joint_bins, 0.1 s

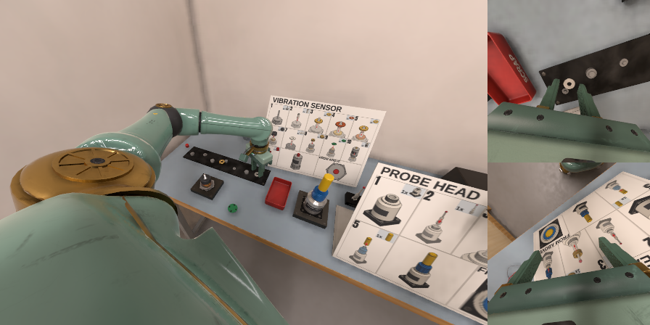R joints 121 33 -119 80 -96 97 -173, 548 -226 250, 0 0 -100, -5 100 0, 110. L joints 68 61 -79 94 103 -93 53, 464 366 33, 0 -1 -100, 14 99 -1, 36. Torso joints 367. Base. Head 48 45. Camera 111 61 546, 47 53 -71, 74 -67 0

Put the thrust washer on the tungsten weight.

128 128 128 128 128 128 128 255 128 128 128 128 128 128 128 83 128 128 128 128 128 128
